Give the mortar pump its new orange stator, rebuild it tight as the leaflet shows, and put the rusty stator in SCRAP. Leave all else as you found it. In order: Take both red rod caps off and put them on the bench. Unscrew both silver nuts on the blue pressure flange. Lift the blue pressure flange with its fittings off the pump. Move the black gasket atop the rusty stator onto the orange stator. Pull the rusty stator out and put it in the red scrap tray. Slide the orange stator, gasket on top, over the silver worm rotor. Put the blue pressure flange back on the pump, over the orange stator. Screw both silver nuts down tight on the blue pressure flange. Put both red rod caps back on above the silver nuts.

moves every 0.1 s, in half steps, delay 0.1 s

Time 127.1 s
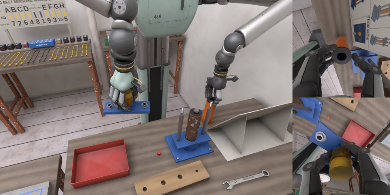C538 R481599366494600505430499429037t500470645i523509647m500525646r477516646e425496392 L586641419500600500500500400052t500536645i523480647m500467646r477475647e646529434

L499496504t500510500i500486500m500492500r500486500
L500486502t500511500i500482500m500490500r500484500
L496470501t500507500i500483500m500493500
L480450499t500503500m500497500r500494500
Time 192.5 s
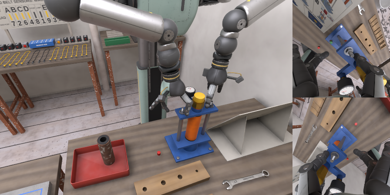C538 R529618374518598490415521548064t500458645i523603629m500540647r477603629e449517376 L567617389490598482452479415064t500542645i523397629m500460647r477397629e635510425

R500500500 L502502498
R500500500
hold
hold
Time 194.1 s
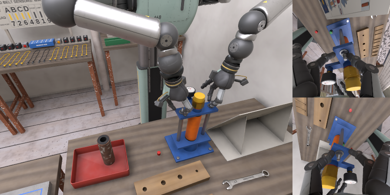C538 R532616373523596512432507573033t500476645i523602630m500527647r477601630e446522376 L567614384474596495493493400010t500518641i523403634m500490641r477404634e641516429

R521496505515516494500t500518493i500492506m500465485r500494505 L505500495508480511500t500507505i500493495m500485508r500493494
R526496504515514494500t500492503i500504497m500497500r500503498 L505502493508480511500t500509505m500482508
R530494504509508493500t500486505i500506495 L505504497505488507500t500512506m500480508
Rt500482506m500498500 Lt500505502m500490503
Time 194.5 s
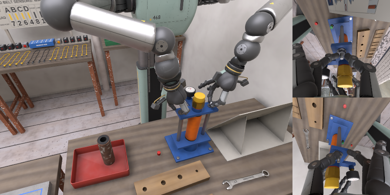C538 R531617372526595520440500580020t500487641i523594636m500524647r477600632e445524376 L567615382467594497508500400024t500521644i523400632m500480647r477400631e643518431

Rt500485504 Lm500498500
R501500504500502500500t500496501i500504497r500501499 Lm500501499
Rt500501500m500501500 Lt500499499m500502499
R496500501t500504499i500504496m500501500 L496500501m500502499
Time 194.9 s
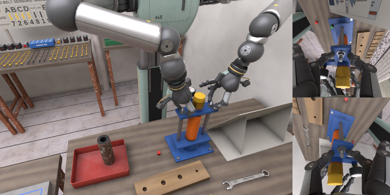C538 R536616374528594520440500580032t500472646i523598634m500521646r477602630e446524376 L569615382466594497509500400032t500525646i523399631m500476647r477398629e644518431

R499500504i500503497 L499500504
Rt500503499 L501500504t500498499m500502500
Rt500503499
R499498504t500504499i500501499 Lt500496499m500503499
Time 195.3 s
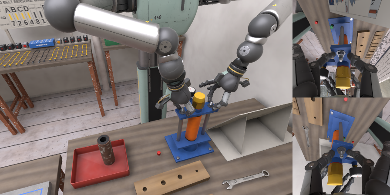C538 R535616373528594520441500581030t500474646i523602630m500521646r477601630e446524376 L568615382466594497508500400030t500525645i523399631m500478646r477398629e644518431

Rm500501501 Lt500493498i500501500m500508498r500503503
Rt500502499m500499500 Li500502502r500505504
Rm500495500 Lr500505504
Rt500501500 Lm500502499r500505504
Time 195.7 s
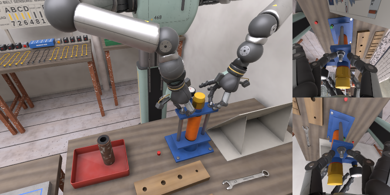C538 R535616373528594520441500581030t500475645i523602629m500522647r477601630e446524376 L568615382466594497508500400024t500524645i523402633m500483645r477400631e644518431

Rm500495500
Rm500495500
Rt500501500m500495500 L500498502500500500500
Rm500495500
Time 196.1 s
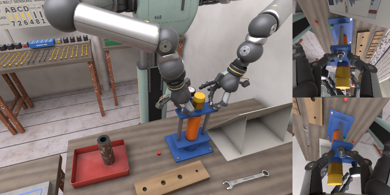C538 R535616374528594520441500581024t500474645i523602629m500515647r477601630e446524376 L568615382466594497508500400023t500524645i523402633m500483645r477405635e644518431

Rt500504499i500499501m500496499r500501499 Lm500502499
Rt500505499i500496504m500496498r500498501 Lm500503499r500501501
Rt500506499i500495504m500495498r500497503 Lt500495499m500504499
Rt500506499i500494505m500492497 Lt500495499i500501500m500505499
Rt500507498m500488496r500499500 Lt500495499m500507498r500501501
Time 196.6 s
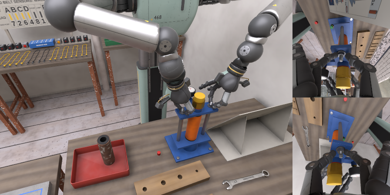C538 R535616374528594520441500581019t500478645i523600632m500514646r477598633e446524376 L568615382466594497508500400017t500519643i523402633m500485644r477405636e644519431

Rt500507498i500495504m500487495r500499500 L499498504t500495499i500501501m500508498
R502498498t500507498i500495503m500486494r500498502 L497498506t500495499m500510497
Rt500507498i500496503m500484494r500495504 Lt500493498i500498498m500511497r500500499
R502498498500502500500t500507498i500497502m500483493r500494504 L500500502500502502500t500491497i500499499m500511496r500499499
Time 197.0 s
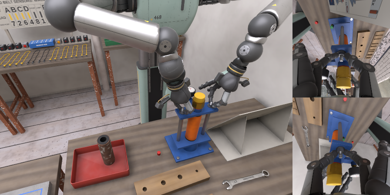C538 R535616374528594521441500580013t500483644i523593637m500513646r477596634e446524376 L568615383466594497509500400013t500517644i523405635m500487644r477406636e644518431

R502498498500506500500t500508497i500497502m500481492r500497502 L500500502500506502500t500490497m500512496r500501500
R502498500498508500500m500480491r500498501 L500500502500508500500t500489497i500504502m500514495r500505503
R500498500498508500500t500509497i500497502m500478490r500497502 L500500502500508500500i500504503
R500498500500512500500t500510496i500497502m500477489r500496503 L498502502500512500500t500491497i500505503m500511496
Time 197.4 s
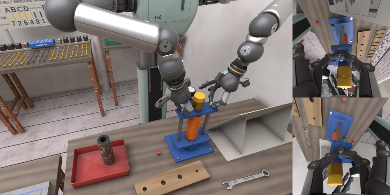C538 R535616374528594519444500583012t500483644i523590639m500513646r477591638e446525376 L568615383466594498504500400011t500516644i523407637m500488645r477409638e644518431

R502498500500524500500r500496502 L500502502500524500500t500492497m500510496
R502498500498534500500t500511496i500497501m500476488r500497502 L500502502500534498500t500494498m500507497
R500498500498538498500t500512495i500497501m500475487 L498502502500538498500t500497499i500499499m500504499r500498499
R500498500500538498500t500513495i500497501m500473486r500497501 L498502502500538500500i500497498r500496498
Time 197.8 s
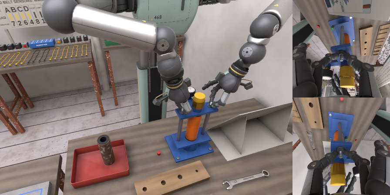C538 R535616374531594514460500592011t500483644i523586641m500512646r477587641e442527377 L568614382466594505485500401011t500516644i523410639m500487645r477411639e640517428

R502498500500532500500 L498502502500540500500i500496497r500496497
R502498500500522500500t500514494i500498501m500471485r500497501 L498502502500540500500i500496498r500497498
R500498500498512500500t500515493i500498502m500470483r500498501 L498502502500540500500i500497498r500498498
R500498500 L495502503502540500500
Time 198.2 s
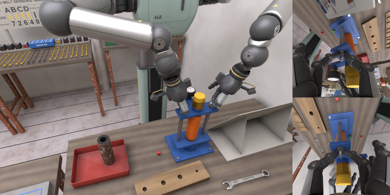C538 R535616374533594508478499598011t500483644i523584642m500512646r477584642e440528378 L569614382468594513461499408011t500516644i523407636m500487645r477407637e637515425

Rt500516493i500497502m500468482r500497502 L495502503502540500500m500503499e456482471
Rt500517492m500467480r500497502 L495502505500536500500
L495502507500526500500r500499500
Ri500497501r500497501 L497502508500514500500
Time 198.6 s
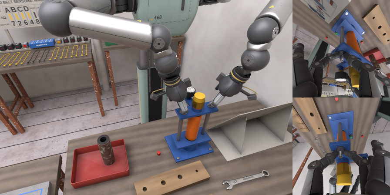C538 R535616374533594507480500598011t500484643i523581644m500512646r477581644e440528378 L569615381473594521437499422010t500516644i523405635m500488645r477406635e629511420

L497502508
hold
hold
L500498502500500500500r500499499
hold
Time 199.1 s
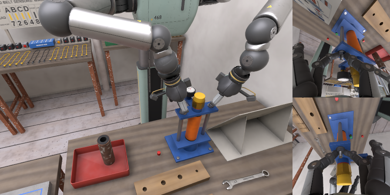C538 R535616374533594507480500598011t500484643i523578645m500512646r477578645e440528378 L568614381474594522433499426010t500516644i523405635m500488645r477405635e628510420

Lt500496499m500504499
Lr500501500
L500498502
hold
L500500502m500504499
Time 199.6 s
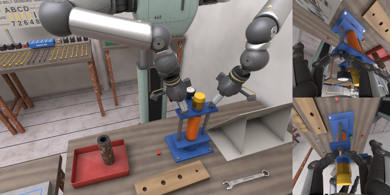C538 R535616374533594507480500598010t500484643i523578645m500512646r477578645e440528378 L568614381474594522433499426007t500514643i523405635m500489645r477405635e628510420

Lt500497500
Rt500515493i500499500m500469482 Lr500499500
R500498500500496500500t500507498i500499500m500485494 L499502506500496500500t500499500i500498499m500502499r500498499
R500498500500490500500t500499500i500501500m500500501 L497506510502490500500t500505501i500495497m500496501r500496497
R500498500500488500500i500501500m500501500 L499506510502488500500t500509501i500493495m500490501r500494495
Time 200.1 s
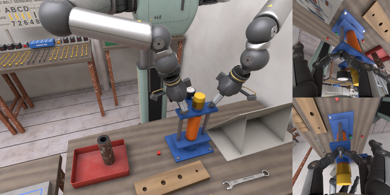C538 R535616374533594507478500597011t500484644i523577645m500512647r477578645e440528378 L568614381474594521435499424006t500513644i523404634m500489645r477404634e628510420

R500496500500490500500t500499500 L499504508500490498500t500510501i500495495m500489502r500494495
R500496502500492500500t500499500m500500499 L499502506500492498500t500509501i500497497m500491501
R500498502500494500500t500498500i500501499m500501499r500502499 L499498504500494500500m500496501
R500498502500494500500t500494500i500505497m500505499r500506497 L500498502500494500500t500502500
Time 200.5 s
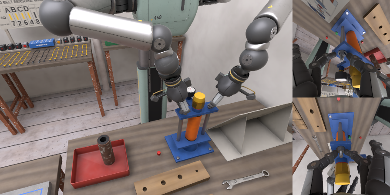C538 R535616374533594510471500596015t500482644i523578645m500515647r477578645e441527377 L568615382473594520440500420027t500523645i523398630m500479647r477398629e630512421

R500498502500494500500t500494501i500513493m500508500r500515492 L500498502500492500500
R500498502500492500500i500517490m500506500r500517490 L499498504500492500500t500499500
R500498502500490500500 L499498504500490500500
R502498500500476500500t500499501i500511492r500510492 L499498504500476500500
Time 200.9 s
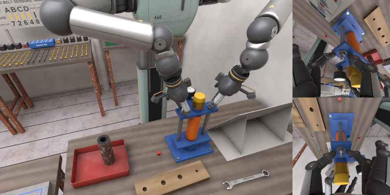C538 R535616374532594512464500593027t500477644i523594636m500522646r477594636e442527377 L568614382472594519446500416029t500524645i523398629m500478647r477398629e632512422

R502498500498456500500i500508494r500507494 L499498504500456502500
R502498500498442500500i500506495r500506495 L501500504498442502500
R502498500500436500500 L503500507498436500500
R504500501500436500500 L501498506500446500500
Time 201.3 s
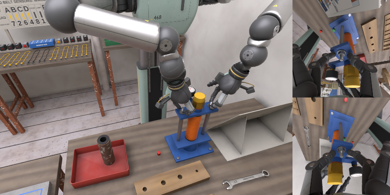C538 R535616373526594522436500577028t500476645i523601630m500522646r477601630e446525376 L568615382467594508477500403028t500524645i523398629m500478647r477398629e638516426

R502498500500436500500i500501499e564472491 L499498504500460500500
R500500500500440500500 L497500504500478500500
R500500498500446500500 L498500502500492500500
R500502500500464500500 L498500502
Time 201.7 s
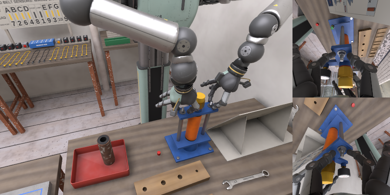C538 R536616373512594532406500535028t500476645i523602629m500522646r477603629e461519374 L568615383466594499502500400028t500524645i523398629m500478647r477398629e644519431

R500500502498486500500
hold
R497498504500500500500
Lm500500499
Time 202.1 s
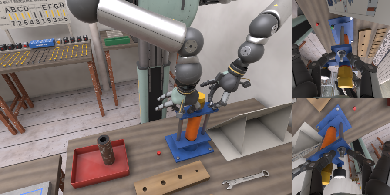C538 R536616373510594532404500529028t500476645i523602629m500522646r477603629e463518374 L568615383466594499502500400028t500524645i523398629m500478647r477398629e644519431

hold
hold
R498500502500496500500 L498500502500496500500
R496500499500494500500 L496500501500492500500
L498500502500492500500
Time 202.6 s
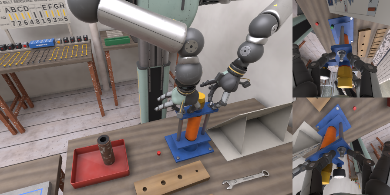C538 R536616373509594533404500527028t500476645i523602629m500522646r477603629e464518374 L568615383466594498504500400028t500523645i523398629m500478646r477398629e644519431

L498500502
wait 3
R497500504
R495500503
hold
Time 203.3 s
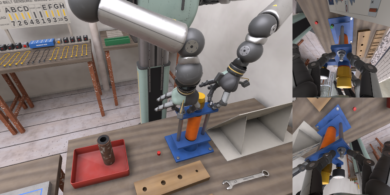C538 R535616373509594533404500527028t500476645i523602629m500522646r477603629e464518374 L568615382466594497506500400027t500523645i523398629m500478646r477398629e644519431

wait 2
Rt500504500m500497500 Lt500497500m500502500
Rt500505500m500495500 Lt500495500m500504500
Rt500506500
Rt500506500m500495500 Lt500495500m500504500
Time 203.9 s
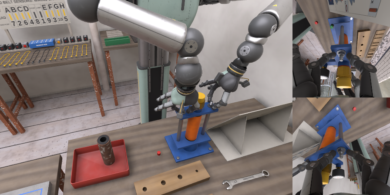C538 R535616373509594533404500527025t500478645i523602629m500520646r477603629e463518374 L568615382466594497506500400025t500522645i523398629m500480646r477398629e644519431

Rt500506500m500495500 Lt500495500m500504500
Rt500506500m500495500 Lt500495500
Rt500506500m500495500 Lt500495500m500504500
Rt500505498m500493497r500499501 Lt500501500m500504501
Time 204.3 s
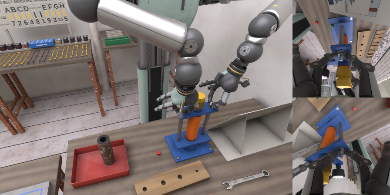C538 R535616373509594533404500527014t500483646i523602629m500515647r477603629e463518374 L568615382466594497506500400015t500517645i523398629m500484646r477398629e644519431

Rt500513494i500495504m500480491r500496503 Lt500499500m500501500
Rt500520489i500494505m500469482r500494505 Lt500491496i500502502m500513494r500503502
Rt500522488i500494505m500468481r500494505 Lt500482492i500506505m500524487r500506505
Rt500522489i500494505m500467481r500494505 Lt500476488m500531482r500506505
Ri500493505r500494505 Li500506505r500506505
